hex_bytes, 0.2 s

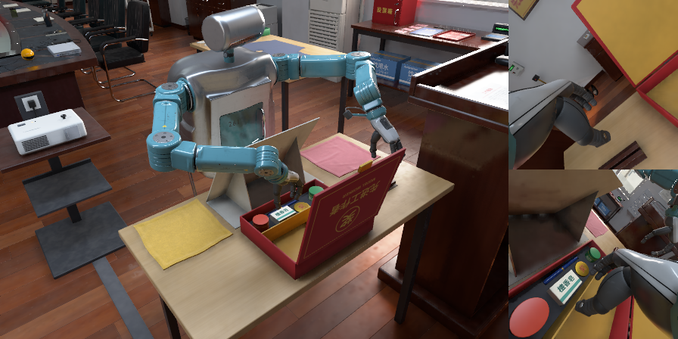R 67 731 975, -1 100 0, 70 1 72, 58, tips 16 10 125, 21 83 125, 4 83 125. L 392 661 1084, 0 100 0, -60 0 80, 57, tips 15 -11 124, 21 -82 125, 4 -83 125. Base. Camera 854, -3 53 85, 100 5 0

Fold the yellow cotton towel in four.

80080080080080080066280080080080080080080080080080080080080080080068F8008008008008008008008008007F47E47FF
